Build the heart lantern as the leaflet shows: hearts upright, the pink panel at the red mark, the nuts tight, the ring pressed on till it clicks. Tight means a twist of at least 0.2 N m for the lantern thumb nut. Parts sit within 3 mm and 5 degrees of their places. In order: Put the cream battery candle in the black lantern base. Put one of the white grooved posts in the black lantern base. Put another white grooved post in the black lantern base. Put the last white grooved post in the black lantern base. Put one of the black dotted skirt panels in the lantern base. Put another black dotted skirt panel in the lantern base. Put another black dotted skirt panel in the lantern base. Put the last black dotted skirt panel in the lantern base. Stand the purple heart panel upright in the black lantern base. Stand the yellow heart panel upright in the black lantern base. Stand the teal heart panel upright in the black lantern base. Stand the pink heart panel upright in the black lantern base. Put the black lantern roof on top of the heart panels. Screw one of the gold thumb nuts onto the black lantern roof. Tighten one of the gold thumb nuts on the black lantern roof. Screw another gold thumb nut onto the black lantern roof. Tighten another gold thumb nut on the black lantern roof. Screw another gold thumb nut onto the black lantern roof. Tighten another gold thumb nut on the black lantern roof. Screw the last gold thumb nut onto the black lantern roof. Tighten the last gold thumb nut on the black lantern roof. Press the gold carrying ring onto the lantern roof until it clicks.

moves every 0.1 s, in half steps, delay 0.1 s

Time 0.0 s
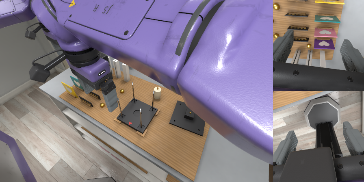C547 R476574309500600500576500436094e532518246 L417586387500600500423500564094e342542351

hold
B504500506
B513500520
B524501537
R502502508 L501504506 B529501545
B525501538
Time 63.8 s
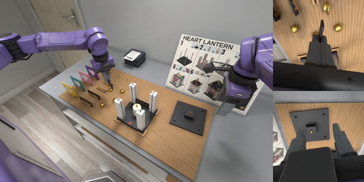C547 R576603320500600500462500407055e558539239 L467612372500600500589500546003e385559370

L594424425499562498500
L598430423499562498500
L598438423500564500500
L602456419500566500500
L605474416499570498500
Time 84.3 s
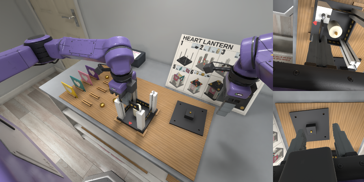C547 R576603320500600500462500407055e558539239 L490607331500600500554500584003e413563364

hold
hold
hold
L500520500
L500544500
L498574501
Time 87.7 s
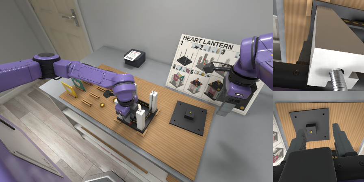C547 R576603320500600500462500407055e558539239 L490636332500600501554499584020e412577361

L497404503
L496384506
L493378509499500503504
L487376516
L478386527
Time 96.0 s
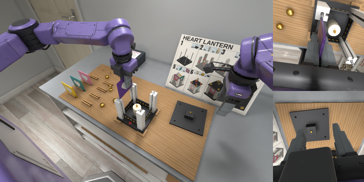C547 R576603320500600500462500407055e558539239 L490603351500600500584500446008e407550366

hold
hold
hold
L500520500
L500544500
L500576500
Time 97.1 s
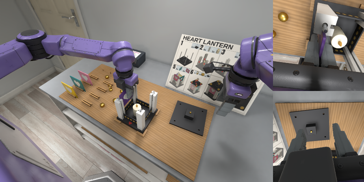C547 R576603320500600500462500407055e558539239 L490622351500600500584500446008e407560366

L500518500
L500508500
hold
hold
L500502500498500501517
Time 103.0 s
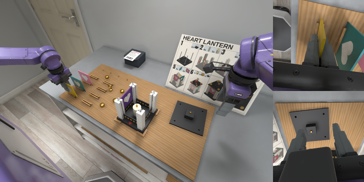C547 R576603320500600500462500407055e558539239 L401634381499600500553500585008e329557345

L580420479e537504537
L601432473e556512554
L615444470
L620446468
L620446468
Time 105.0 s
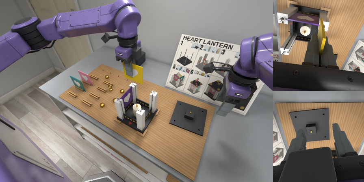C547 R576603320500600500462500407055e558539239 L497591356499600500554500584008e413548364

L543500490
L518500498
hold
hold
hold
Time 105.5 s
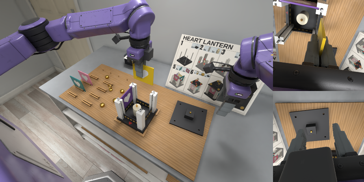C547 R576603320500600500462500407055e558539239 L505591355500600501554499584008e422547359

L500516500
L500532500
L498548501
L498552501
L499546503
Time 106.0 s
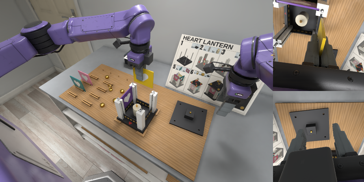C547 R576603320500600500462500407055e558539239 L505597355500600501554499584008e422551360

L498538501
L500526500
L497520499
L500512500
hold
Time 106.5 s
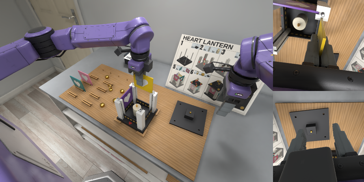C547 R576603320500600500462500407055e558539239 L505603355500600501554499584008e422554360

hold
hold
L500520500
L498544501
L498574501
L498588501
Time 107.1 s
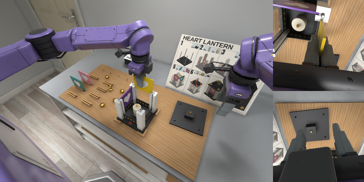C547 R576603320500600500462500407055e558539239 L505608355500600501554499584008e421558360

L500584500
L500568500
L500546500
L500530500
L500516500
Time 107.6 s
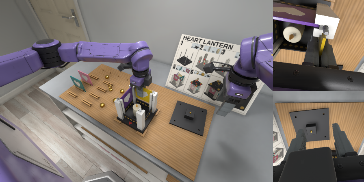C547 R576603320500600500462500407055e558539239 L505623355500600501554499584008e421566359

hold
L500502500
hold
hold
L500502500500500500517
hold
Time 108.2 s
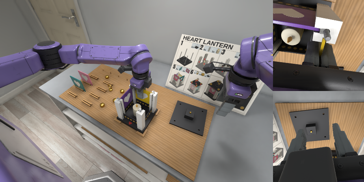C547 R576603320500600500462500407055e558539239 L505624355500600501554499584008e421566359

hold
hold
L497488499
L498468501
L500440500
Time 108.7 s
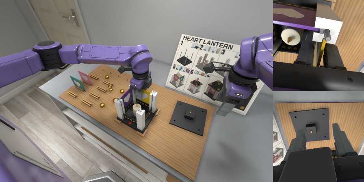C547 R576603320500600500462500407055e558539239 L505624355500600501554499584025e421566359

L500412500
L487400505
L466398512
L435420526
L406454539
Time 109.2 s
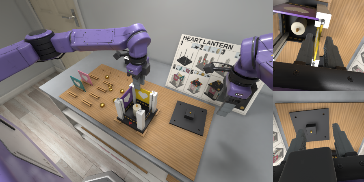C547 R576603320500600500462500407055e558539239 L502606356501600501554499584025e419557361

Re500500500 L384486549e390502543
L375508553
L373520553
L372526552
L372528552
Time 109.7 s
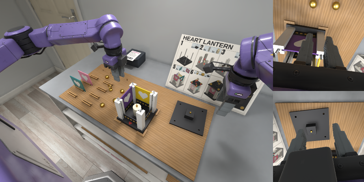C547 R576603320500600500462500407055e558539239 L478603366501600501554498584025e397556369

L372528552
L372530552
L373530553
L373530553
L374530551499498503500
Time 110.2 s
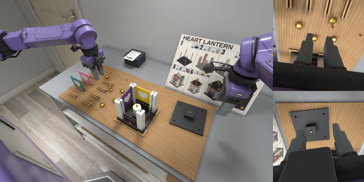C547 R576603320500600500462500407055e558539239 L451609377501600501554499584025e369558369

L374530551
L374528551
L375528553
L376528552
L389526545
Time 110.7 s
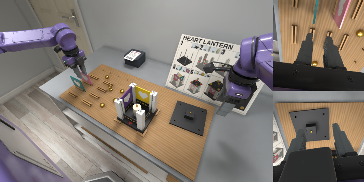C547 R576603320500600500462500407055e558539239 L424615388500600500553499585025e347557360

L409520536
L441512524
L469506514
hold
hold
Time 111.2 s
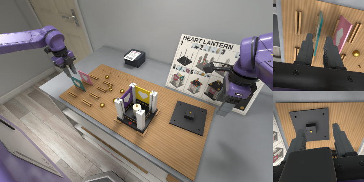C547 R576603320500600500462500407055e558539239 L408619394500600500553500585025e336556352

hold
L502514499
L502530499
L502552499
L501564502
L500572500
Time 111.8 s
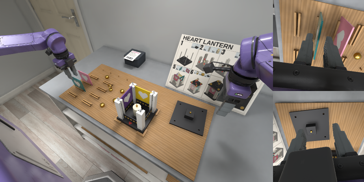C547 R576603320500600500462500407055e558539239 L409625394500600500553500585025e337558352

L500568500
L500556500
L500540500
L500522500
hold
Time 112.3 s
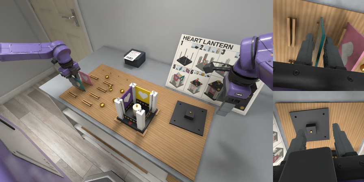C547 R576603320500600500462500407055e558539239 L408637394500600500553500585025e338560354

hold
L500500500500502500476
hold
hold
hold
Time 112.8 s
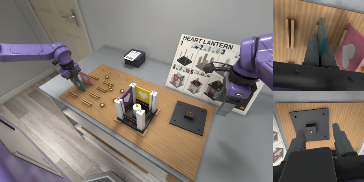C547 R576603320500600500462500407055e558539239 L409638394500600500554500584008e338560354

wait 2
L502482499
L505460496500502500500
L521432488500510500500e497496497
L542416476500518500500e509496507
L570418459500530500500
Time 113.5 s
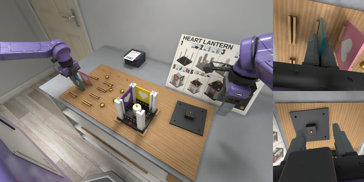C547 R576603320500600500462500407055e558539239 L410630393500600500556500583008e338559354

L590428450500538500500
L603438443500544500500
L606442440500546500500
L606444440500546500500
L606444440500546500500
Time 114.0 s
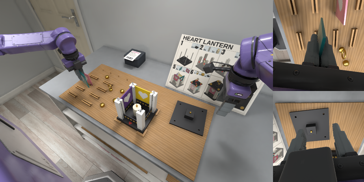C547 R576603320500600500462500407055e558539239 L430616382500600501578500563008e351558362

L606442440500546500500
L606442440500546500500
L606442440500546500500
L606444440498546501500
L606444440497546499500
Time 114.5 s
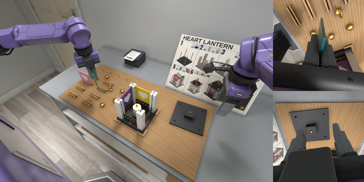C547 R576603320500600500462500407055e558539239 L453603370499600501594500533008e372552369

L606444440499546498500
L607448437499546498500
L609456436500548500500e615474489
L612470435500548500500
L614482434499550498500
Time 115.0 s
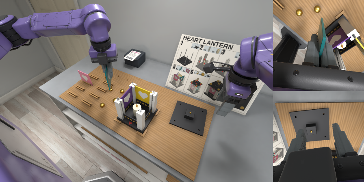C547 R576603320500600500462500407055e558539239 L476592357499600500600501498008e397546369

L617492435501550497500
L616496434499550498500
L616500434499550498500
L612500435499548498500
L596500448501542497500
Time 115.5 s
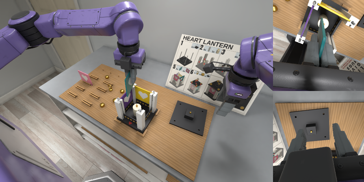C547 R576603320500600500462500407055e558539239 L501591343499600500592501462008e422542358

L571500461501532497500
L541500478
hold
hold
L499500503499500498500
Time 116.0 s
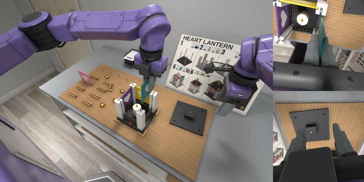C547 R576603320500600500462500407055e558539239 L513591336499600501584501446008e431542352

hold
L500502500
L500516500
L498532501
L496546501
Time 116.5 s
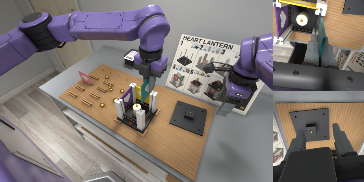C547 R576603320500600500462500407055e558539239 L513592336500600501584500446008e431543352

L497550503
L496544501
L498536501
L499526498
L500520500
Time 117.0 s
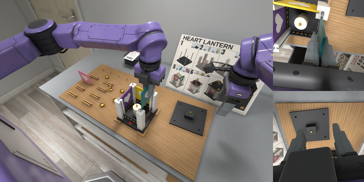C547 R576603320500600500462500407055e558539239 L513601336500600500584500446008e430547353

hold
hold
hold
hold
L500522500
L500546500
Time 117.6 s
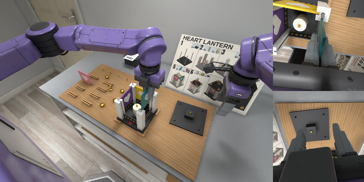C547 R576603320500600500462500407055e558539239 L513604337500600501584500446008e430549353

L500576500
L500588500
L500584500
L500566500499500498500
L500544500
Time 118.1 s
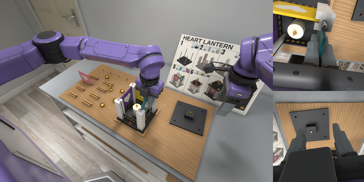C547 R576603320500600500462500407055e558539239 L513619337500600500584500446008e431558353

L497530499
L497518499
L500508500
hold
hold
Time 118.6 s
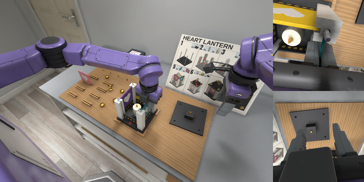C547 R576603320500600500462500407055e558539239 L513624336501600500584499446008e431561353

hold
L500502500500500500517
hold
hold
hold
